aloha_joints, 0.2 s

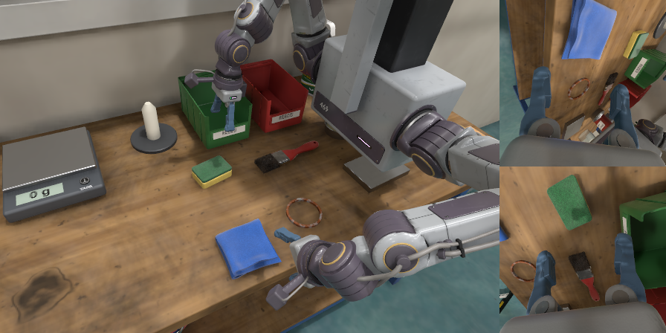R joints 167 9 26 121 22 -41 7, 351 -150 173, 14 0 -99, 0 -100 0, 72. L joints 146 52 22 104 25 -52 -26, 387 236 128, 0 -64 -76, 0 -76 64, 72. Torso joints 482. Base. Camera 628 479 668, -36 -62 -69, -89 46 5
[2.555, 0.915, 0.379, 1.813, 0.438, -0.908, -0.456, 1.00, 2.909, 0.149, 0.449, 2.110, 0.378, -0.711, 0.122, 1.00, 0.482, 0.000, 0.000, 0.000]

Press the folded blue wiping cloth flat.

done
